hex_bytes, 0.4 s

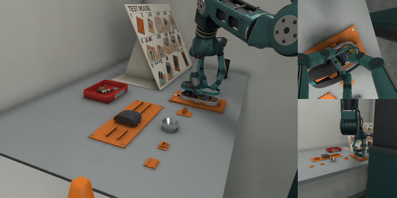R 205 248 756, 22 96 -15, 18 -19 -97, 44, tips 0 -36 152, 9 5 152, -38 22 155. Base. Camera 307, 3 38 93, 100 -8 0

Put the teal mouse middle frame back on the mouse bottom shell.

8067F28157F28027FECE6800800800800800800800800800800800800
